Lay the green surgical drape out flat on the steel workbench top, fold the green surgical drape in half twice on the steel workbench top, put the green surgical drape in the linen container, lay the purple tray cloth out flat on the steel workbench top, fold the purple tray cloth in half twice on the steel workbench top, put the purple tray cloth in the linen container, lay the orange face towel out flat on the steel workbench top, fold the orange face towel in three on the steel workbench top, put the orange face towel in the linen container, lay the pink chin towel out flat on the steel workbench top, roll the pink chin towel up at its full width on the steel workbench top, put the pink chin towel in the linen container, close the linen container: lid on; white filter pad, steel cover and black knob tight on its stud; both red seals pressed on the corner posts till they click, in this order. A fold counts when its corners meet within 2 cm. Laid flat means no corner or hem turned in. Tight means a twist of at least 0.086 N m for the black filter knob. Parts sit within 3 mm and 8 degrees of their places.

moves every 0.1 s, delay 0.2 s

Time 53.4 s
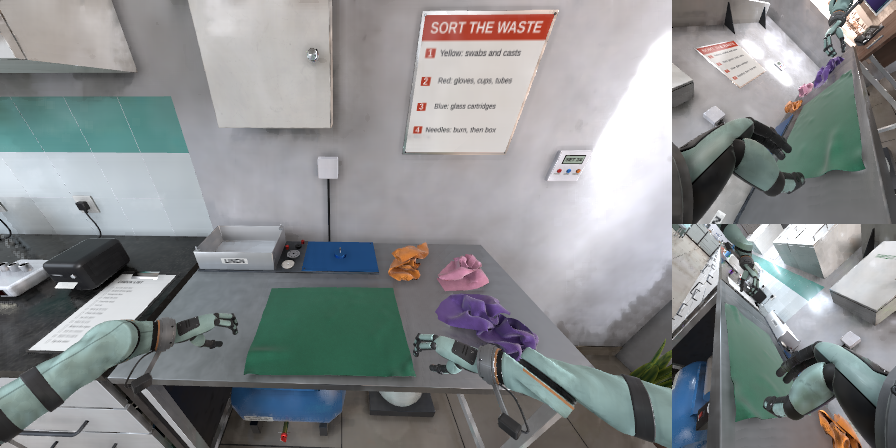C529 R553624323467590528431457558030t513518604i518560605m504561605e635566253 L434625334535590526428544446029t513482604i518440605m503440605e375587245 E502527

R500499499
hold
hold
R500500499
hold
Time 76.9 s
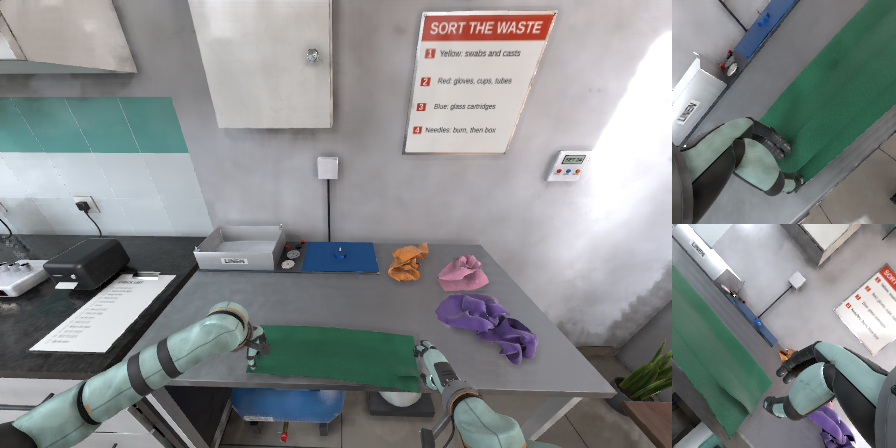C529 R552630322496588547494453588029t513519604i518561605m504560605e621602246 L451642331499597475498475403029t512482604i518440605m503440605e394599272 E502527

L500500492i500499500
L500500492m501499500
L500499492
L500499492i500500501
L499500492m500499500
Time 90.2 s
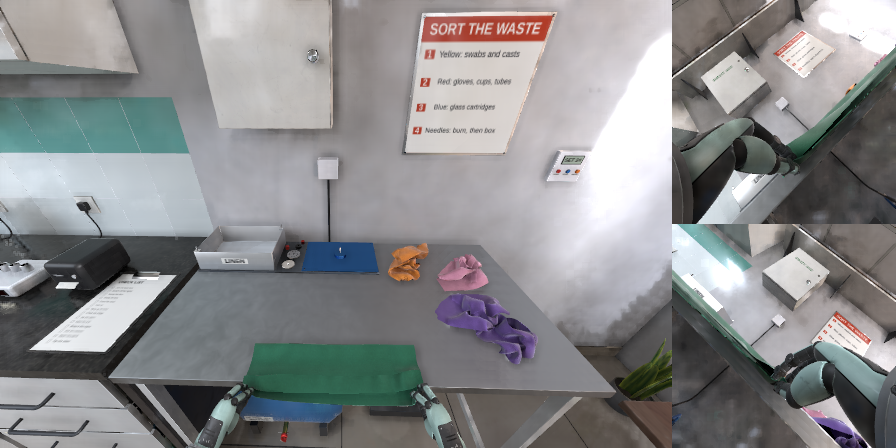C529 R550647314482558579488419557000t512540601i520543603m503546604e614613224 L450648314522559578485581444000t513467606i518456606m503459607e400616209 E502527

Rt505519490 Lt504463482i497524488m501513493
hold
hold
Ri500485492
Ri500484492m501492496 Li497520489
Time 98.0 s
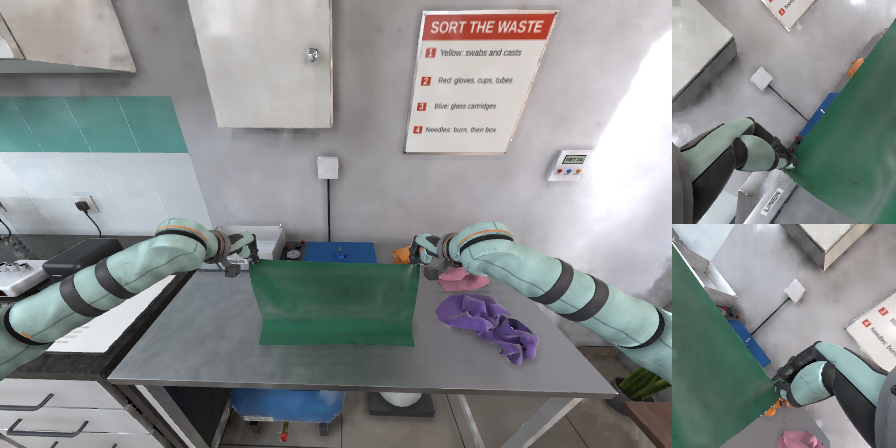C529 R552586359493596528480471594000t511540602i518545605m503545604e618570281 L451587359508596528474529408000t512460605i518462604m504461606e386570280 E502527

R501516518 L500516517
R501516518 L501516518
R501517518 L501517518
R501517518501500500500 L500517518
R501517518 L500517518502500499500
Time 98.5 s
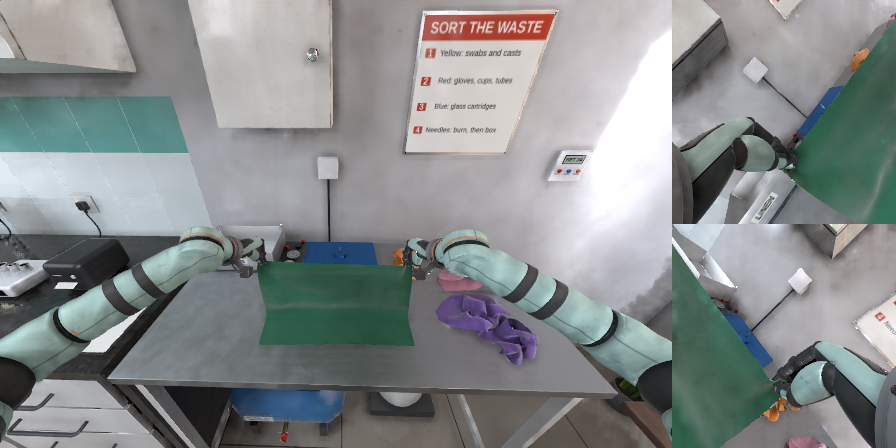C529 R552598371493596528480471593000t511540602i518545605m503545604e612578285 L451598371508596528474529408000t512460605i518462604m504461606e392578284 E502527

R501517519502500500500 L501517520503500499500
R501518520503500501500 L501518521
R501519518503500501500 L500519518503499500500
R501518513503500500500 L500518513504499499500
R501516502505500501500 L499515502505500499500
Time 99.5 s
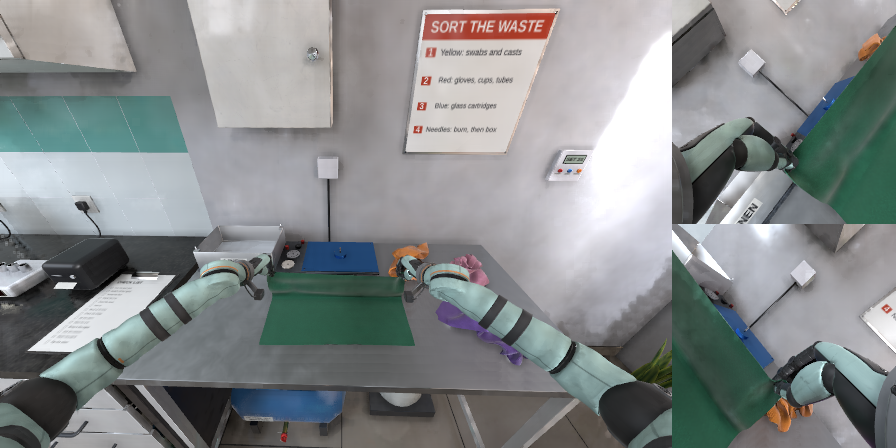C529 R552616378490590542481457588000t511539602i518545605m503545604e607591281 L451617378512590541476543413000t512460605i518462604m504461606e398591282 E502527

R499511475507500501500 L500511475507500498500
R500509476506500501500 L500510476506500498500
R500506481505500501500 L500506480505500498500
R500503487504500501500 L499503486504500499500
R500501493 L500501493
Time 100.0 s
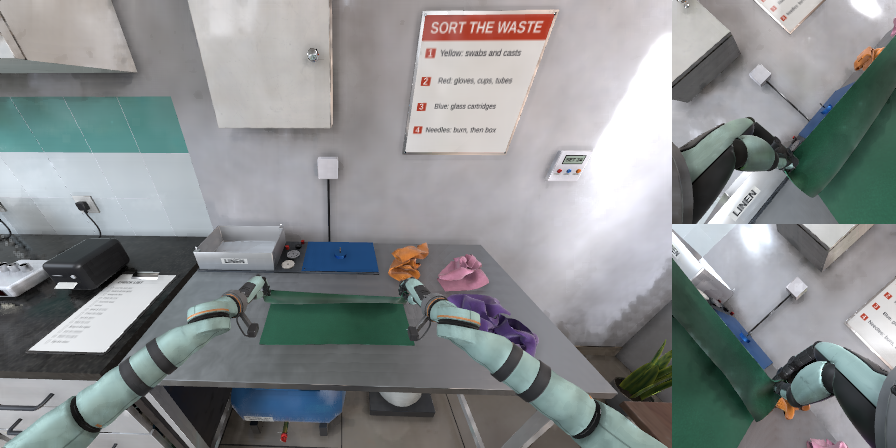C529 R552622365488583554482445582000t511539602i518545605m503545604e609605265 L451623365515584553478555419000t512460605i518462604m504461606e395605265 E502527

R500500497
hold
hold
hold
hold
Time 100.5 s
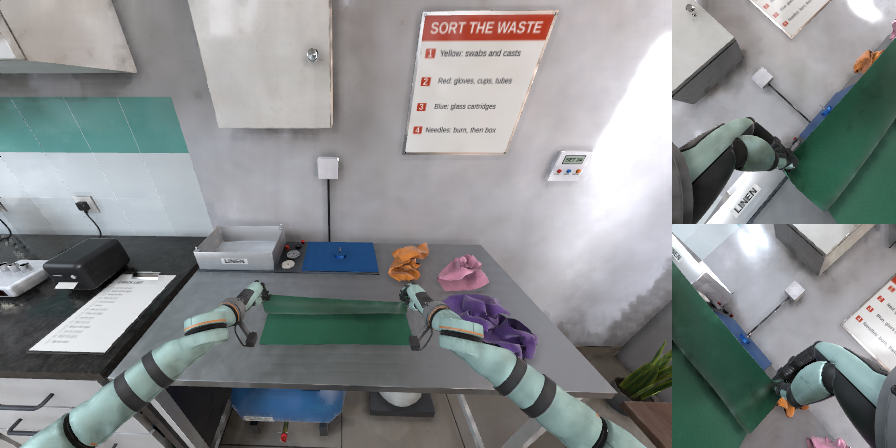C529 R552623363488583555482444581000t511539602i518545605m503545604e609606263 L451624363515583554478556420000t512460605i518462604m504461606e395607262 E502527

R500498498 L500498498
R500498498 L500498498
hold
hold
R501501496501500500500 L500501496
R501504494502500501500 L500504492502500500500
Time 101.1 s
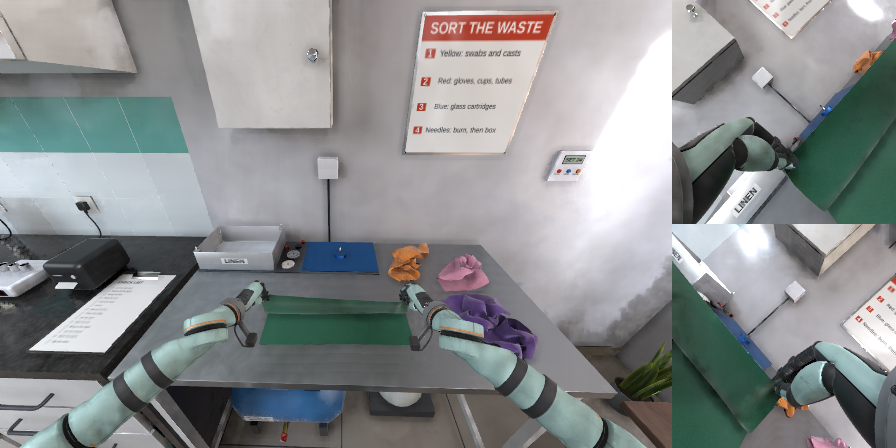C529 R552623363488583555482444581000t511539602i518545605m503545604e609607263 L451624363515583554478556420000t512460605i518462604m504461606e395607262 E502527

R502507491503500501500 L501507487503500499500
R503510488504500501500e500509485 L501510484504500499500
R502512487504500501500 L502512483504500499500
R502513487504500501500 L502513484504500499500
R502513487505500501500 L501513484505500499500
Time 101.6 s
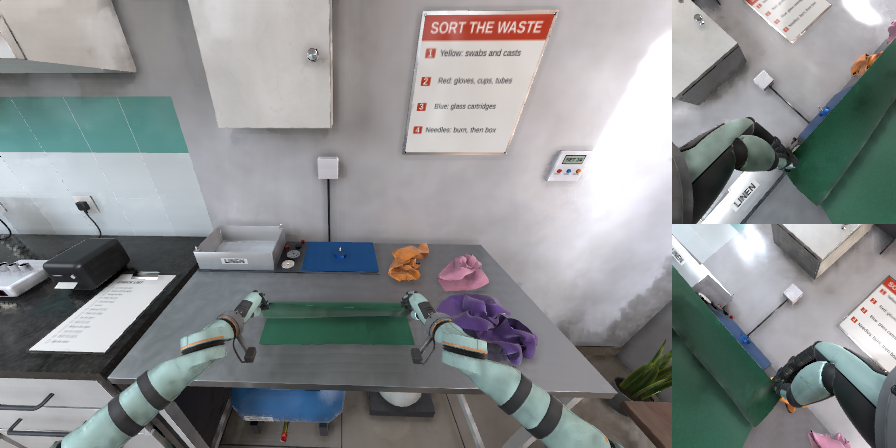C529 R553627359486580559483440578000t511539602i518545605m503545604e609610258 L452628358516580558479560423000t512460605i518462604m504461606e396611256 E502527

R501513487505500501500 L500513484505500499500
R501513487504500501500 L500513484504500498500
R501514488504500501500 L501513485504500498500
R501514488505500501500 L501514485505500499500
R501514489505500501500 L500513486505500499500
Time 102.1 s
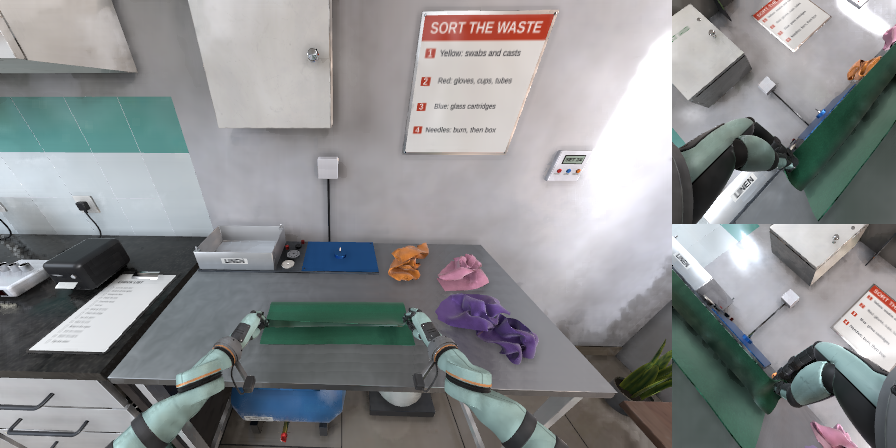C529 R553636352485574566485433572000t511539602i518545605m503545604e604619244 L452637349519574565481567429000t512460605i518462604m504461606e403621241 E502527

R500511491 L500510489
R500507493502500500500 L499507493502500500500
L500503496
hold
R500499499
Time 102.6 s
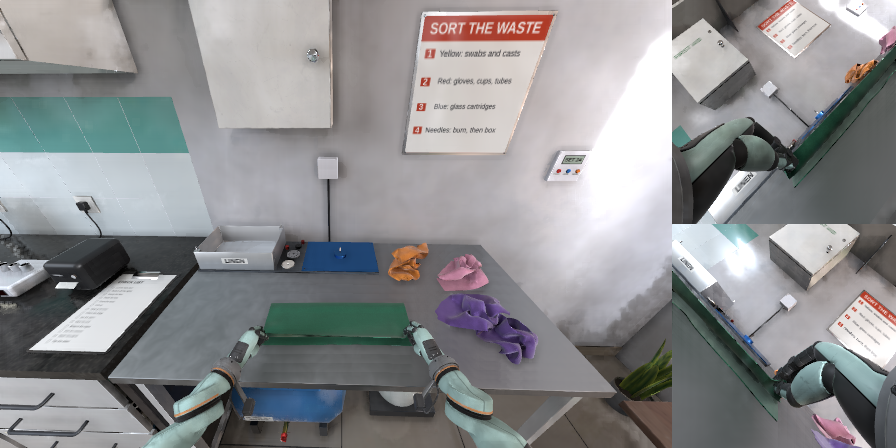C529 R554641348484570570485429568000t511539602i518545605m503545604e598624237 L452642344519570568481571432000t512460605i518462604m504461606e408624233 E502527

hold
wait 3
L499498500
hold
hold
L500498499
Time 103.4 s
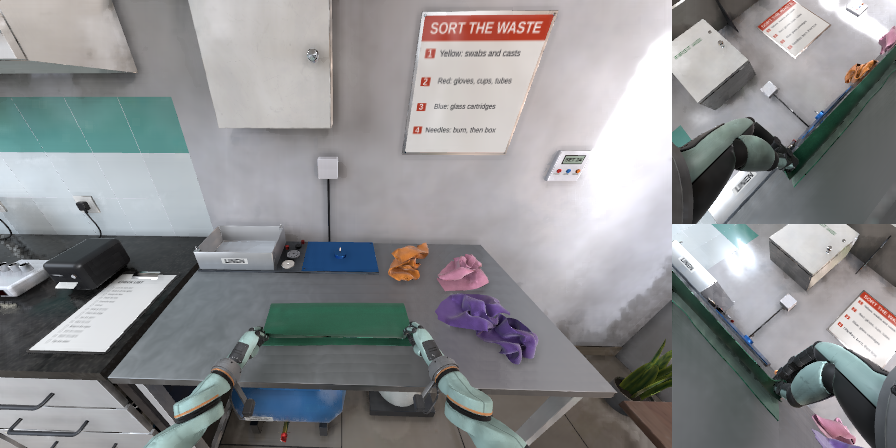C529 R553641348484570570485429568000t511539602i518544605m503545604e598624236 L452642344519570568481571432000t512460605i518462604m504461606e409625233 E502527

hold
R500499498 L500499498
R500499497 L500500497
R500499496 L499500496
R501500495 L499500496
R501499496 L499500496
R500498498
hold
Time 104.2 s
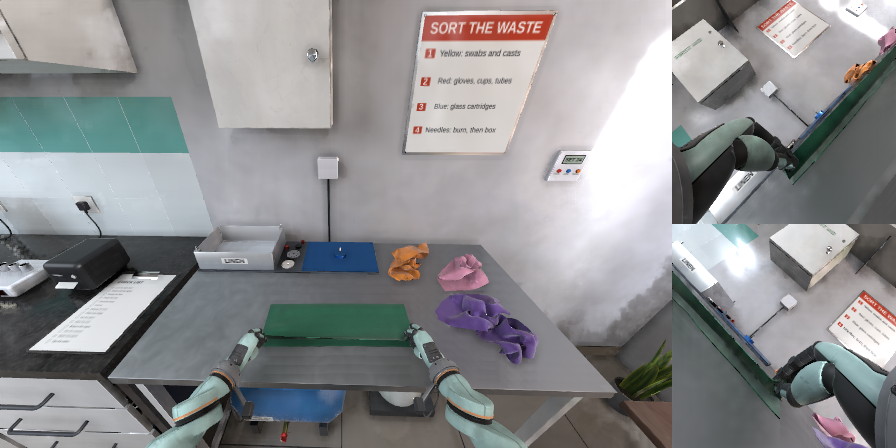C529 R554642347484570569485429569000t511539602i518545605m503545604e598624235 L452643343520570568481571432000t512460605i518462604m504461606e409625232 E502527

R500499499
hold
R501498498t505519490i498485492m501492496 Lt504473486i498515492m501509494
R501497498t503508497i499492497m500497499 L499497497t502487494i499504497m500502496
R500496497t502493502i499504500m500505501 L499495495t501500499i500498500m500498499
R500495496t501486503i499509501m499509501 L499495493t500513501i501490501m501490500
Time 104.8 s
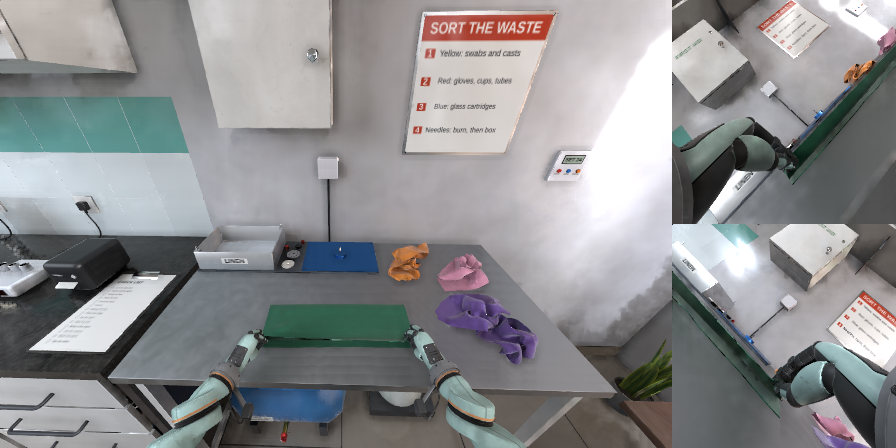C529 R554642346484570570485429568000t512539602i519544605m504545604e598624234 L452643343519570569481571432000t512460604i518461604m503460606e409625231 E502527

R501495496i499507500m500507500 L499495494t501508501i500495501m501496500
Rt501485501i499510500m500509500 L499496496t501515501i500491501m501490500
Ri500508500m500507500 Lt501518499i500488500m501487499
Ri500506500 L500498499t500515499i500487500m500485499
R500498499t500498500 Lt500508500m500492500
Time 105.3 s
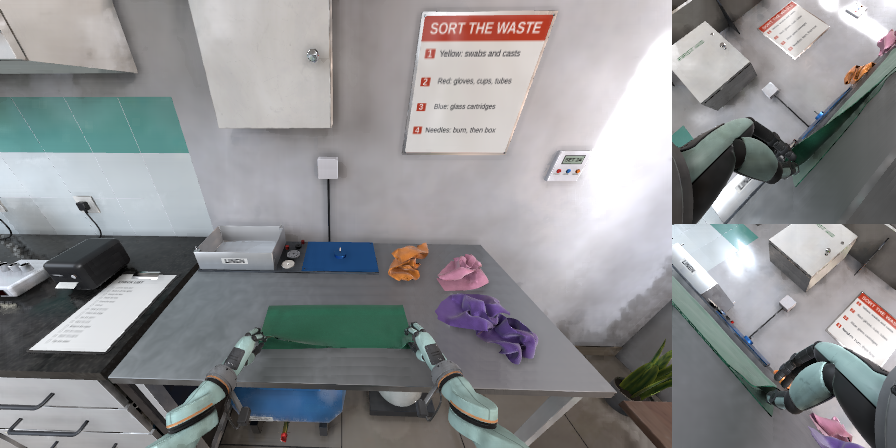C529 R554640345484570570485429568022t513522605i518556605m503556605e599624234 L451641341519570568481571432010t513472604i518451605m504449605e408624229 E502527

L500498499
hold
Lt500499500
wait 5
R501498497 L499498497
R503498493 L497498494
R505498489 L495498490
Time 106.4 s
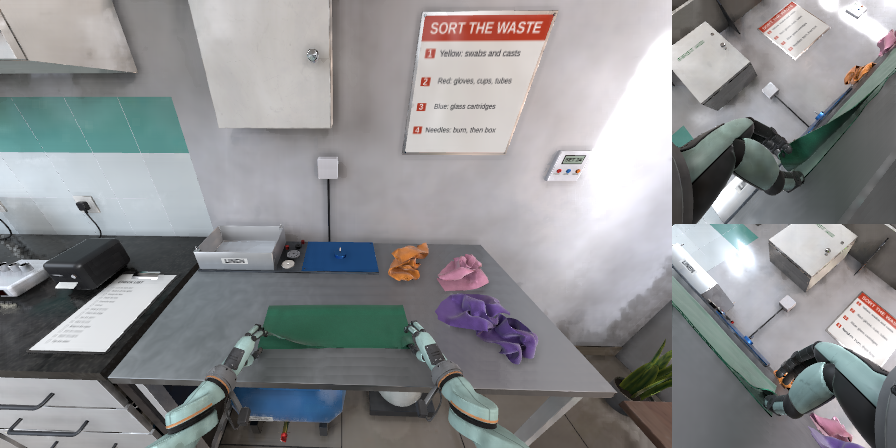C529 R554640345484570570485429568026t513520605i518559605m503559605e599624234 L451641340519570569481571432026t513480604i518441605m504441605e408624229 E502527

R507497486 L493498488
R508497486 L492497489
R508496489 L491496491
R508495492496501500500 L490494495495499501500
R508492495491502499500e531479512 L490492498491498502500
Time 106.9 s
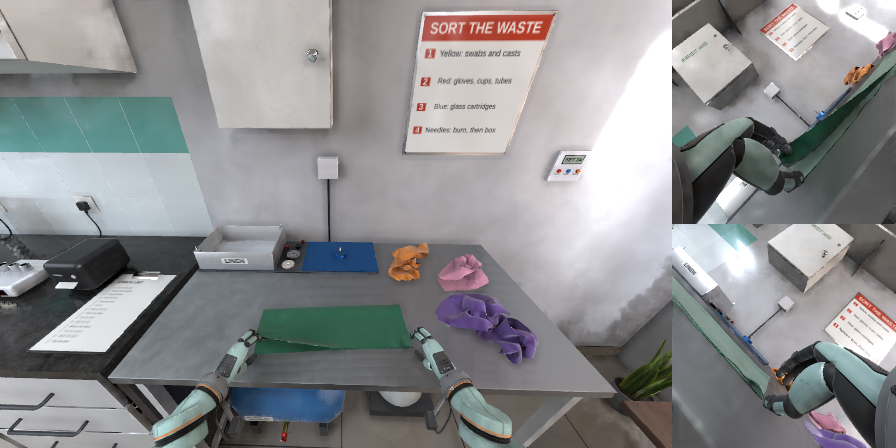C529 R557640340484570570485429568026t513520605i518559605m503559605e601623228 L448641336519570569481571432026t513480604i518441605m504441605e406623224 E502527

R508488497487502497500e536472521 L491488499488498503500
R509484497486502497500e533471523 L491483500486498503500e465471524
R509480497486502497500 L490480500486498503500e467469527
R508478498487501497500 L490478500487498504500e472469525
R506481498489501498500 L492481500490499503500
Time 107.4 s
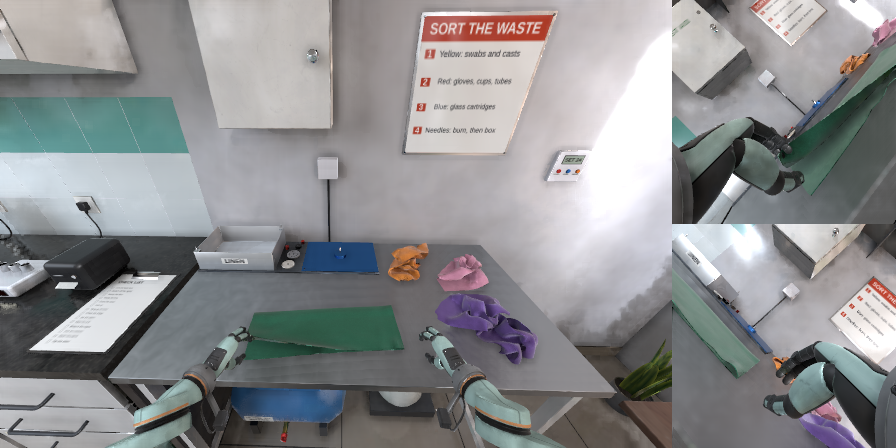C529 R562635337488581557485442580026t513520605i518559605m503559605e615612234 L443636334515582556481558421026t513480604i518441605m504441605e391613230 E502527

R505486499493501499500 L495487499493500502500
R502492499496500499500 L497492499
hold
R500498499 L500498499
hold
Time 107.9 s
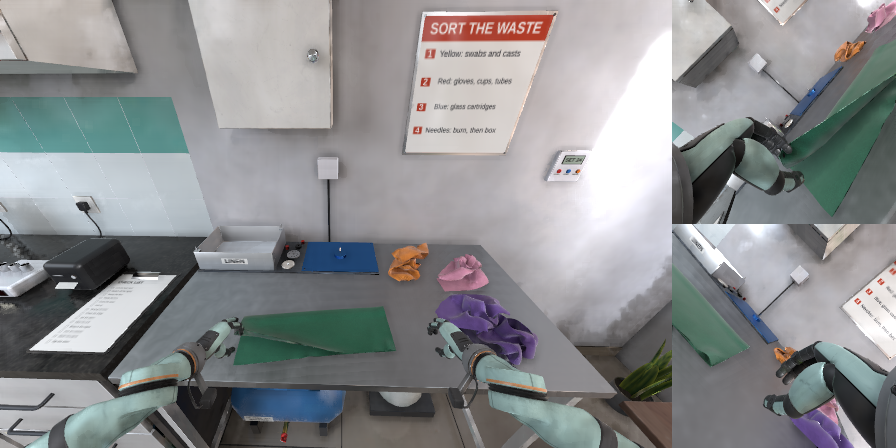C529 R565628336493590542485457589026t513520605i518559605m503559605e623601243 L439628334510590542480543412026t513480604i518441605m504441605e382601239 E502527

hold
hold
R500498499 L500499498500499500500t500502500i500499500m500499500
L500500497498499500500i500498500
L500501495497499501500t500504500i500497500m500497500
L499504492495499501500t500506500i500494500m500495500
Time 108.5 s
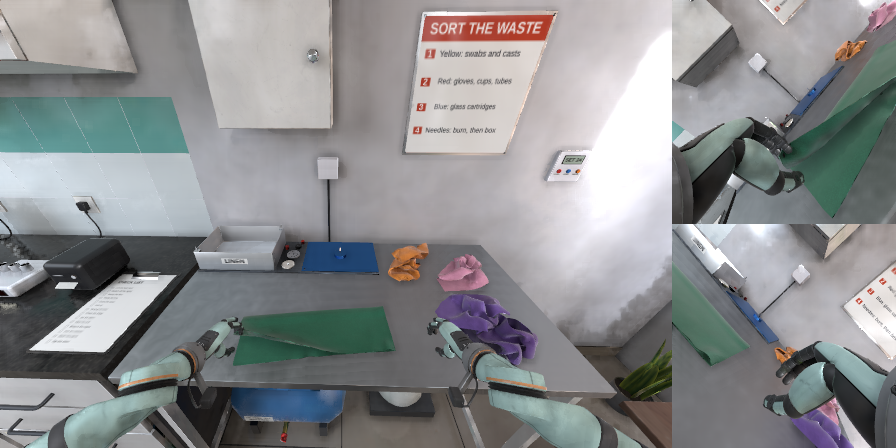C529 R565628336493590542485457589026t513520605i518559605m503559605e623601243 L439629334510590542481543412027t513480604i518441605m504440605e382601239 E502527

L498506490492499501500t500503500i500497500m500497500
L498507489491498502500t500507500i500493500m500493500
L498507490492498502500t500502500i500498500m500498500
L498506490492498502500t500507500i500493500m500493500
L499506489491498502500t500502500i500498500m500499500
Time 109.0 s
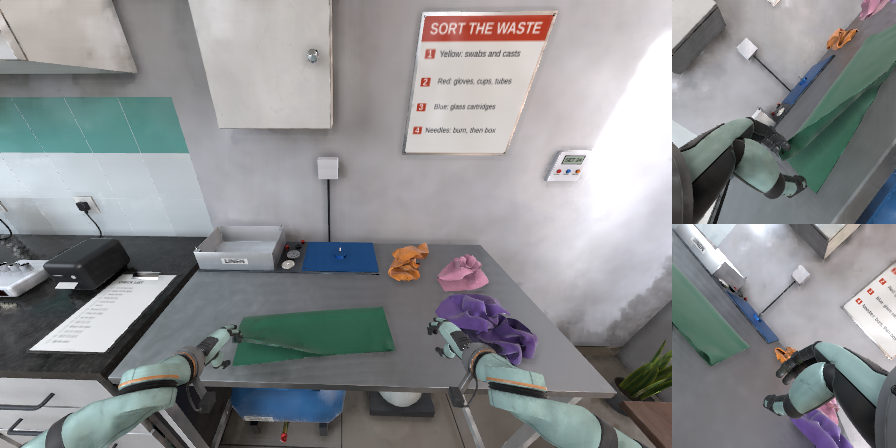C529 R565628336493590542485457589026t513520605i518559605m503559605e623601243 L438633329506595530482531406040t513487604i518434605m504434605e381600240 E502527

L499507489491498502500t500507500i500493500m500494500
L499508489491498502500t500502500i500498500m500499500
L499508489492499501500t500507500i500493500m500493500
L500507489492499501500t500502500i500499500m500498500
L500507490492498501500t500507500i500494500m500493500
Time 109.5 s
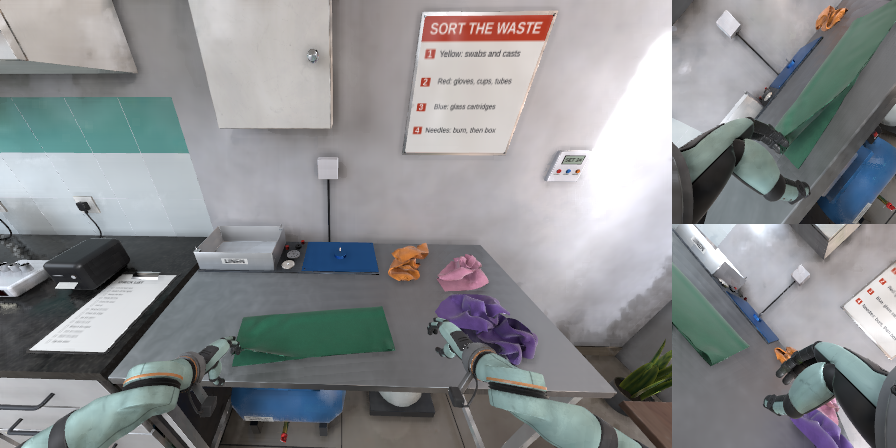C529 R565628336493590542485457589026t513520605i518559605m503559605e623601243 L437638322503599513485513402053t513493604i518428605m504428605e380598242 E502527

L500507491492498501500t500502500i500498500m500498500
L499506492494498501500t500507500i500493500m500493500
L499503494496499501500t500511500i500489500m500490500
L500501496t500512499i499489499m500488500
Li500492499
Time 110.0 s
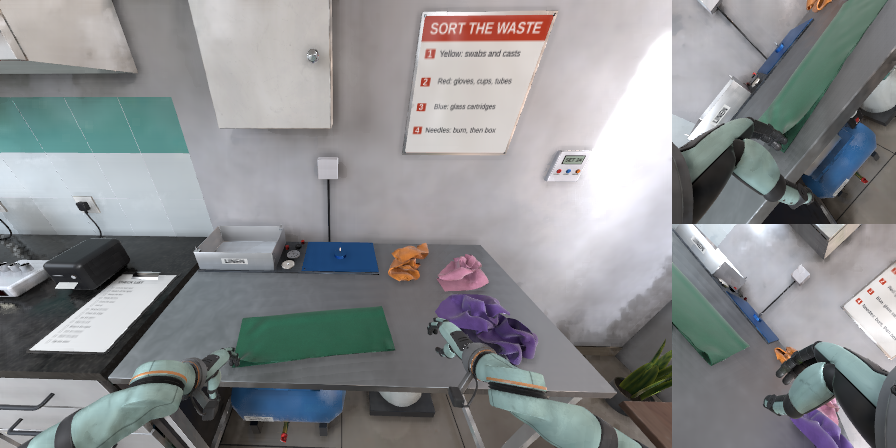C529 R565628336493590542485457589026t513520605i518559605m503559605e623601243 L437642318501600501488501401066t512500604i518421606m504421605e381598243 E502527

hold
Li500499500
hold
hold
hold
Li499500500m500508500
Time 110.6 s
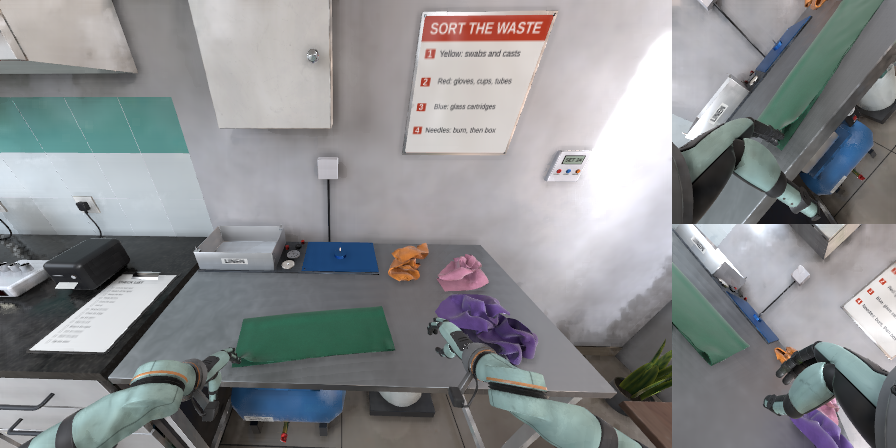C529 R565628336493590542485457589026t513520605i518559605m503559605e623601243 L437643318500600500488500401081t512510603i518411604m504411605e381598243 E502527

L500498499i497500500m500530494
Li496500500m501547475
Li496500500m501542461
Lm503524467
hold
Lm500502494
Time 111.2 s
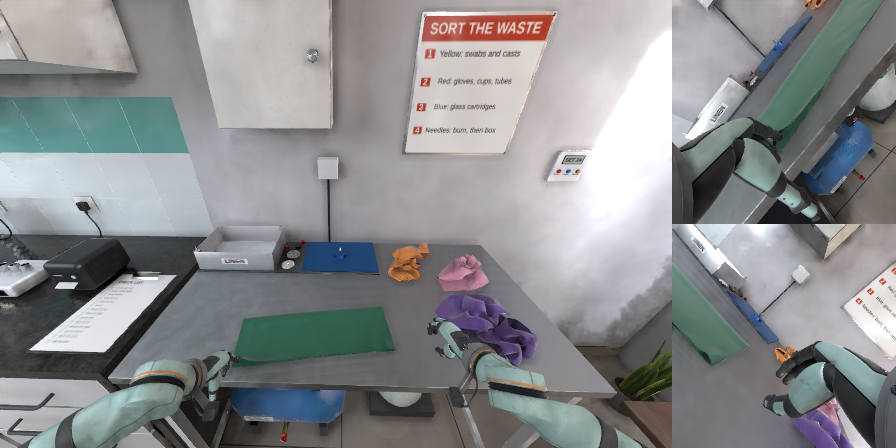C529 R565628336493590542485457589026t513520605i518559605m503559605e623601243 L437642318500600500488500401064t512510603i514411604m504456584e381598243 E502527

Lm500501495
L500498498m500500496
L500498494
L500498490
L499498487
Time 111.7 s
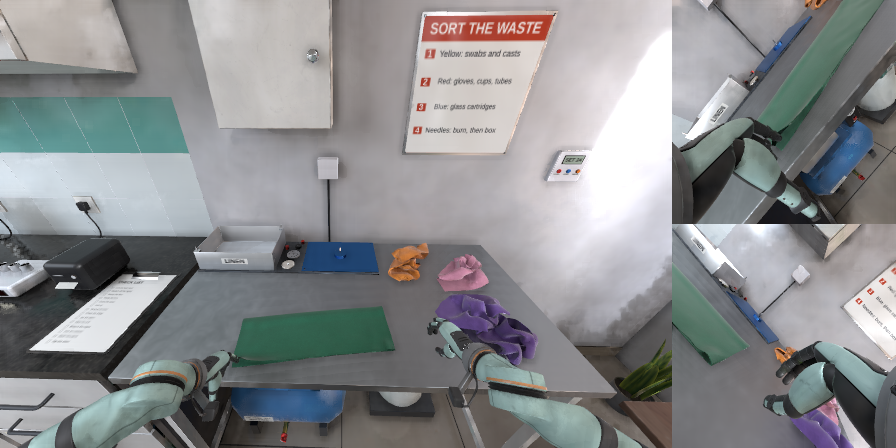C529 R565628336493590542485457589026t513520605i518559605m503559605e623601243 L437642317500600500488500401060t512510603i513411604m505464563e381598243 E502527

L498494488
L496482495
L494472503499501500500
L494471508499503500500
L494477511500506500500
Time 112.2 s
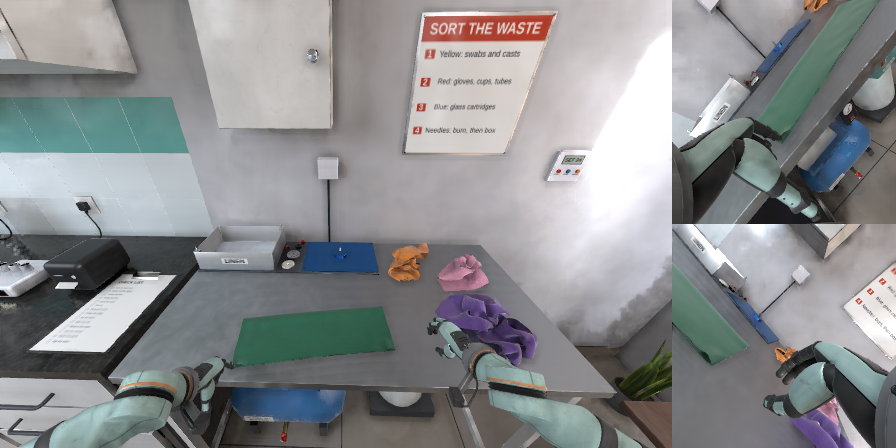C529 R565628336493590542485457589026t513520605i518559605m503559605e623601243 L436639313500600500488500401060t512510603i513411604m505463562e378595240 E502527

L496486513500511500500
L497493513501514500500
L498497513501515499500
L498498514501515499500
L498497515501515500500
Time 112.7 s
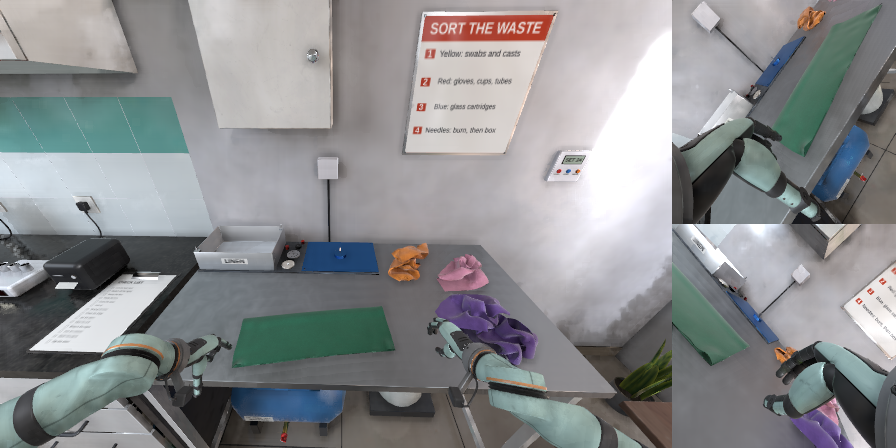C529 R565628336493590542485457589026t513520605i518559605m503559605e623601243 L433629319500600500473500404060t512510603i513411604m505463562e374585245 E502527

L499497515500515500500
L499497516500515499500
L499497517501515499500
L499498518501515500500
L500499519501515500500
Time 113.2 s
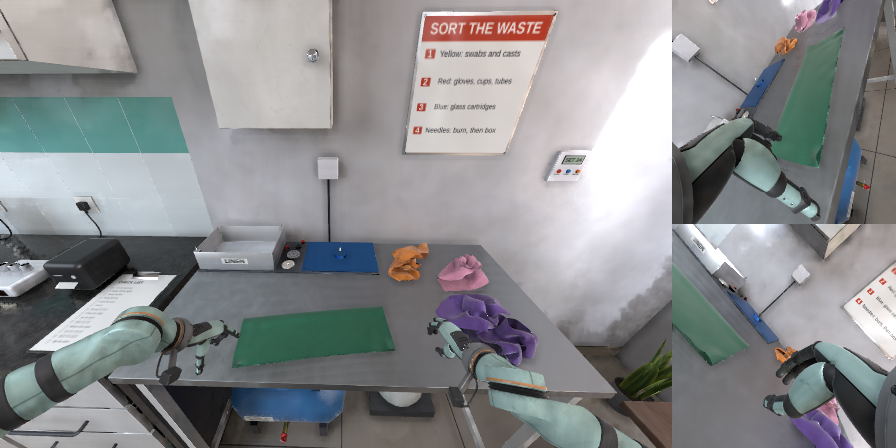C529 R565628336493590542485457589026t513520605i518559605m503559605e623601243 L432629330501600500444501417060t512510603i513411604m505463562e375582253 E502527

L500499519501515500500
L500498518501514500500
L500498514501510500500
L500498509501506500500
L500498503500503500500
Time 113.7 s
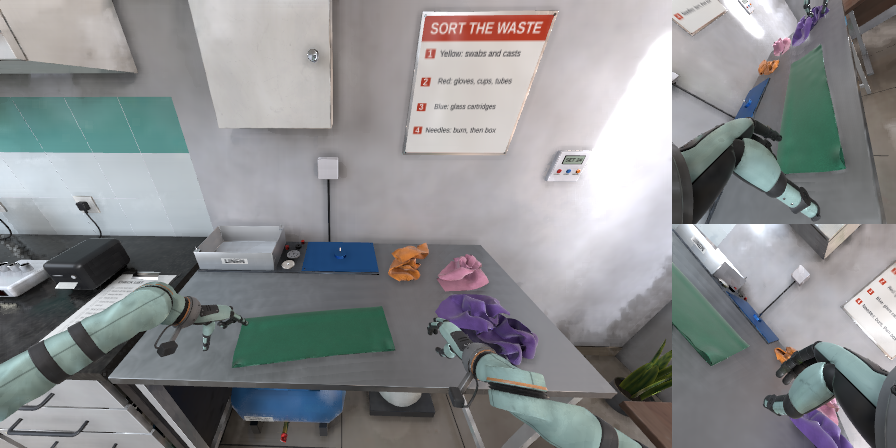C529 R565628336493590542485457589026t513520605i518559605m503559605e623601242 L432629340502600501423502436060t512510603i513411604m505463562e380584263 E502527

hold
hold
L500499499
hold
Li501500500m500500506
Li503500500m499495521
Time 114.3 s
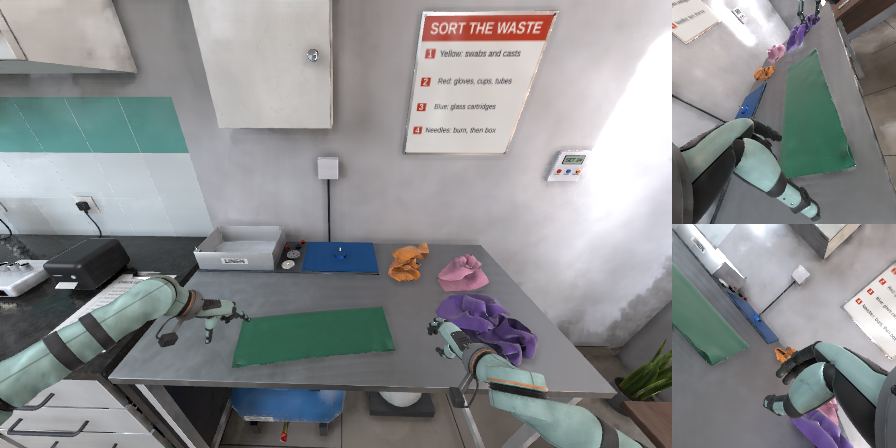C529 R565628336493590542485457589026t513520605i518559605m503559605e624601242 L432629342502600501421502439060t512510603i513411604m505463562e380584264 E502527

Li504500500m498474538
Lm499454536
Li502500500m502454522
Lm499472507
Lm499485500
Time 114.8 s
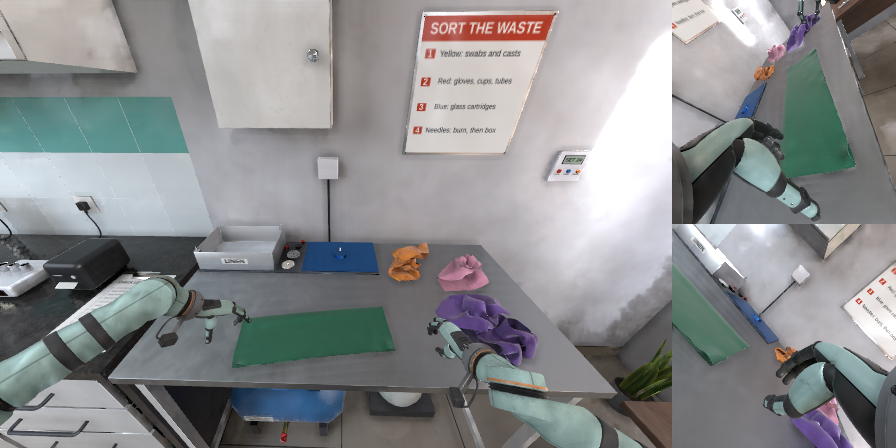C529 R565628336493590542485457589026t513520605i518559605m503559605e623601242 L432629342502600501421502439075t512510603i517411604m504433604e380584264 E502527

hold
L501499499501501500500t500498501i500502501m499498499
L503501500501504500500
L505503502500507500500t500497501i500508501m500503500
L508506504500512500500t500495501m500505500
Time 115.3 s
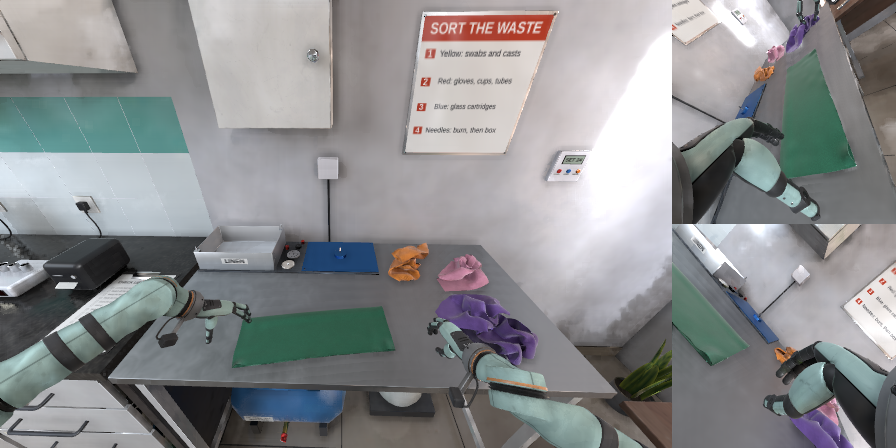C529 R565628336493590542485457589026t513520605i518559605m503559605e624601242 L432629342502600501420502440081t513510604i518412604m503412605e380584264 E502527

L511509506500515500500t500492500i500509500m500509500
L511510506501516500500t500489500m500511500
L511510505501517500500t500489500i500508500m500512500
L511510505500517500500t500489500m500511500
L510508505500515500500t500490500i500506500m500505500
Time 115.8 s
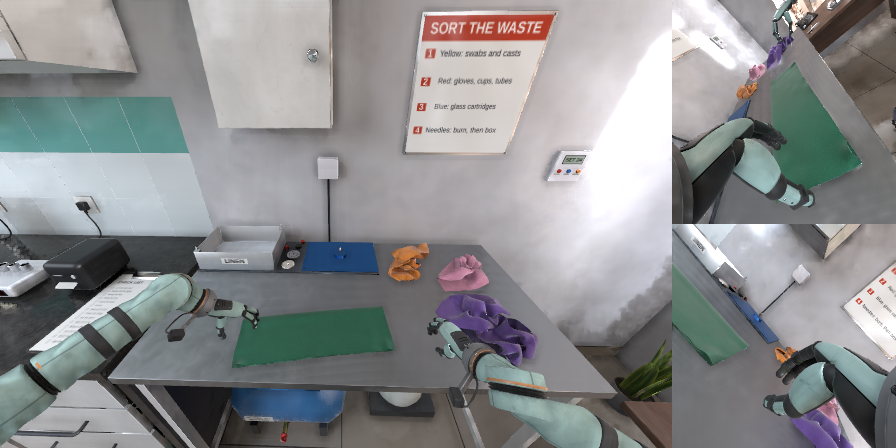C529 R565628336493590542485457589026t513520605i518559605m503559605e623601242 L438635346503600501406503466061t513497605i518424605m503424605e388589272 E502527

L508506504501511500500t500496500i500505500m500505500
L505503502501507500500t500497500i500505500m500504500
L502501500500504500500t500501500i500501500m500501500
Lt500491499i500506500m500502500
Lt500498500i500503500
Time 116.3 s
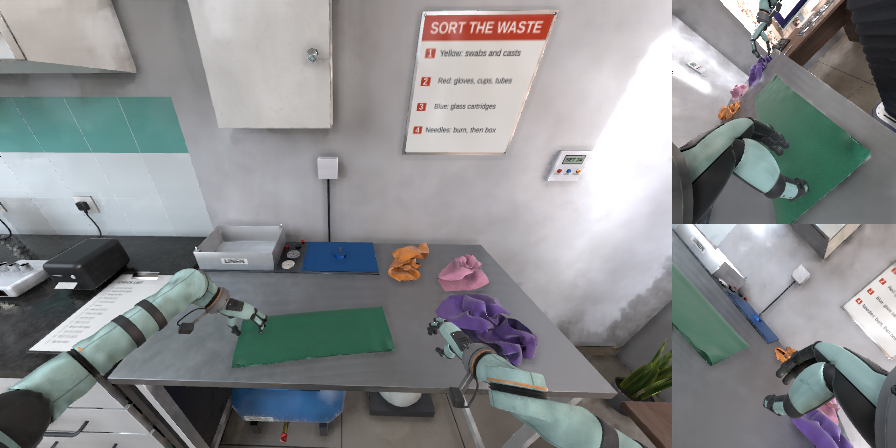C529 R565628335493590542485457589026t513520605i518559605m503559605e623601242 L442638348503600501401503485044t513489605i517432605m503433605e394591278 E502527

Lt500493499i500506499m500504499
Lt500502500i501500500m500501500
L500501499i500499500
L500504499
L500507498
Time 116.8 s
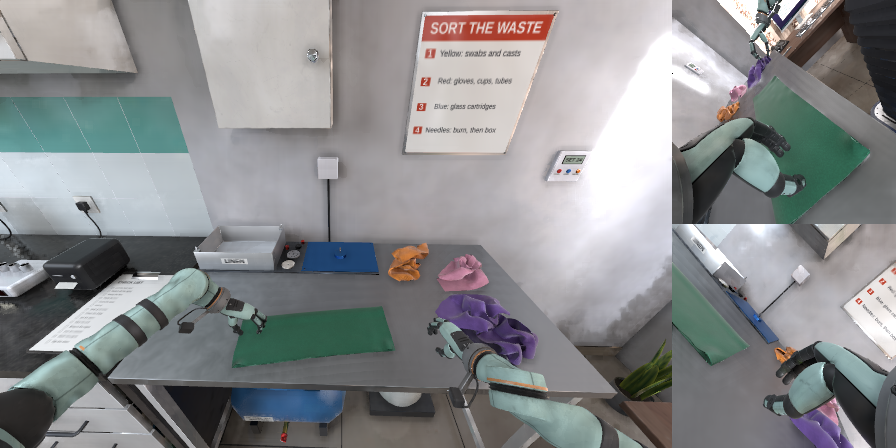C529 R565628335493590542485457589026t513520605i518559605m503559605e623601242 L442638348503600501401503485037t513485604i518436605m504435605e394591278 E502527

L500508498
L500507499
L500504499
L500501499
hold
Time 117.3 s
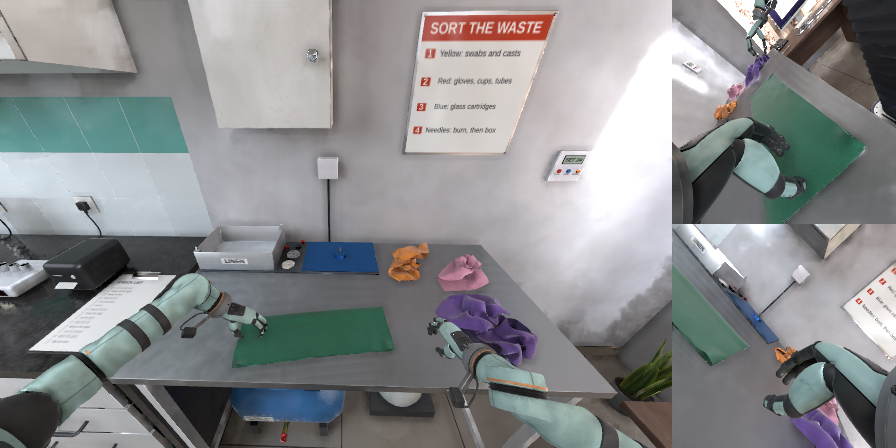C529 R565628335493590542485457589026t513520605i518559605m503559605e623601242 L442643348503600501401503485040t513487604i517435605m503434605e395594278 E502527

hold
L500499499
L500500499
L500501499
L500501499
L500501499
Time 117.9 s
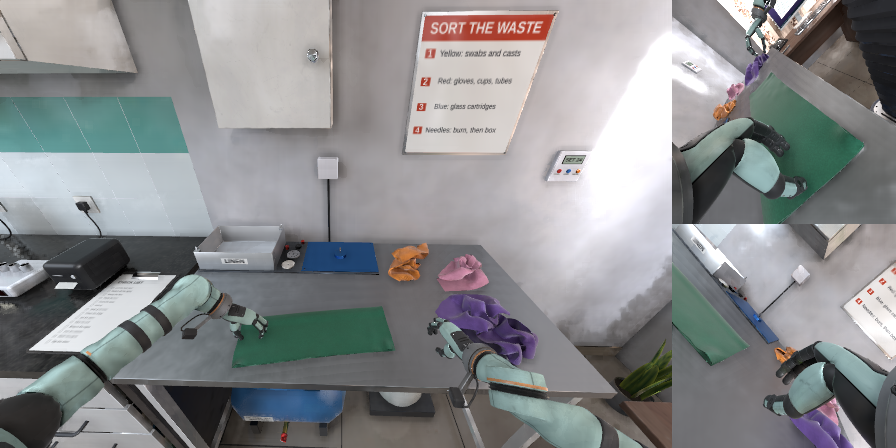C529 R565628335493590542485457589026t513520605i518559605m503559605e623601242 L442644348503600501401503485040t513487604i517435605m503434605e395594278 E502527

L500501499
L500501499
Lt500494500i500504500m500502500
L501501499t500497500i500503500m500503500
Lt500493500i500504500
L502501499t501482496i500510498m500506498
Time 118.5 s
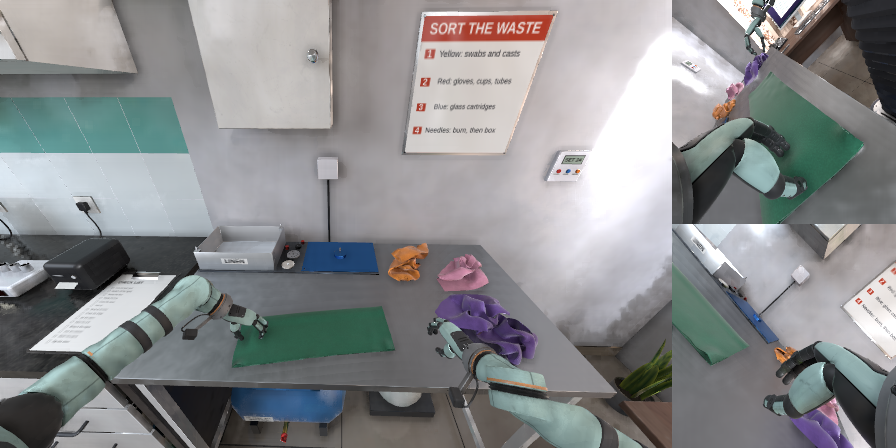C529 R565628336493590542485457589026t513520605i518559605m503559605e623601243 L442644348503600501401503485037t513486604i517436605m504435605e395594278 E502527

Lt503472492i500517496m500509498
L502500500t503473490i500518495m500511497
L502499500t502482493i500513496m500509498
L501499499t501489496i499509497m500508498
L501500498i499510497
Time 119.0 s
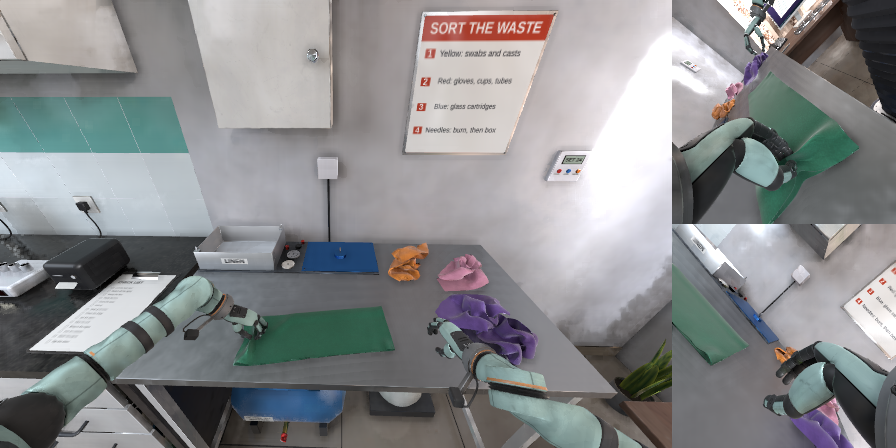C529 R565628336493590542485457589026t513520605i518559605m503559605e623601242 L443645348503600501401503485001t514462599i518451602m504446603e396594278 E502527

L501501499t501488495i499512496m500505499
L501501499m500504500
L501501499t502487494i500514495m500505499
L502501500t502486494i500515495m500505499
Lt502485493i499515494m501506498
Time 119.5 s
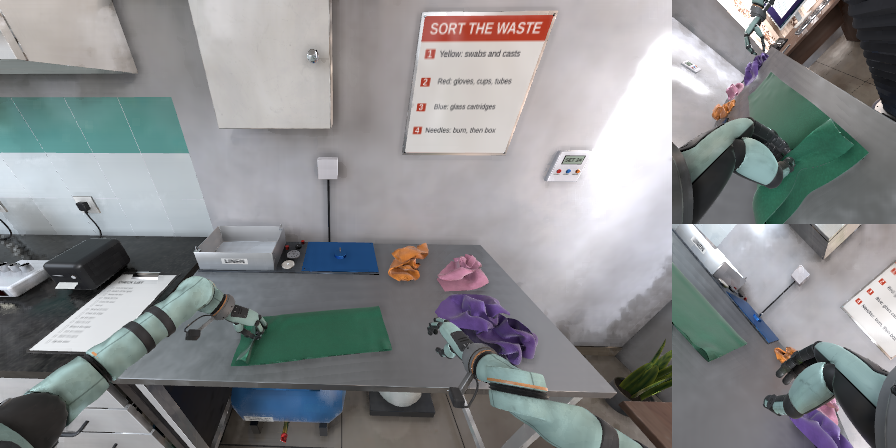C529 R565628336493590542485457589026t513520605i518559605m503559605e623601243 L443645349503600501401503485000t514461600i517450603m503451603e396595279 E502527

L501502499t502484493i498515494
Lt502483492i498516494m501506498
L501501499
Li500517493m500507498
Lt503482491i500517492m500507497
